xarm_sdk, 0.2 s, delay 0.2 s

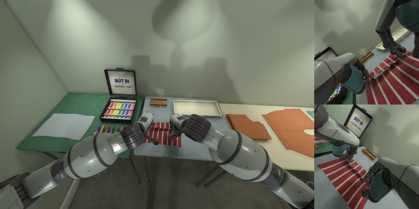R 568 -69 55, 5 0 -100, 96 28 5, 22, tips 22 37 153, 30 79 154, 5 79 155. L 608 87 33, 29 0 -96, -95 14 -29, 0, tips 22 -52 150, 30 -70 154, 6 -67 152. Base. Camera 198 6 642, 70 5 -71, 7 -100 0
right.set_servo_cartesian([568.5, -68.7, 55.3, 177.1, 0.9, 106.0])
right.set_gripper_position(155)
right.move_thumb(21.7, 37.0, 152.8)
right.move_index(29.6, 79.0, 154.4)
right.move_middle(5.5, 79.3, 154.7)
left.set_servo_cartesian([608.3, 87.0, 33.0, -163.1, 2.2, -97.7])
left.set_gripper_position(0)
left.move_thumb(21.6, -52.2, 150.5)
left.move_index(29.9, -70.0, 153.5)
left.move_middle(6.1, -67.2, 152.1)
base.move(0.0, 0.0, 0.0)

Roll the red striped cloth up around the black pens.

right.set_servo_cartesian([568.6, -68.7, 55.2, 177.1, 0.9, 106.0])
right.move_thumb(21.7, 37.1, 152.8)
right.move_middle(5.4, 79.3, 154.7)
left.set_servo_cartesian([605.7, 88.5, 34.0, -164.2, 2.0, -97.7])
left.set_gripper_position(167)
left.move_thumb(21.6, -36.2, 152.8)
left.move_index(29.9, -80.0, 154.5)
left.move_middle(6.1, -80.2, 154.1)
base.move(0.0, 0.1, 0.0)
